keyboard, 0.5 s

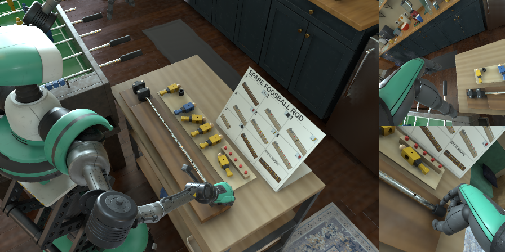R 106 1060 533, 0 100 0, 86 0 51, 24, tips 15 20 125, 15 73 125, 7 44 74, -10 40 66, -21 39 59. L -254 620 1084, 0 100 0, -60 0 -80, 96, tips 15 12 123, 21 -106 124, 4 -106 125, -13 -107 122, -28 -104 102. Base. Camera 1890, 0 77 64, 100 0 0

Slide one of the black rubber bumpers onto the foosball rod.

R> x15 thumb 0 10 0 index 0 -11 0
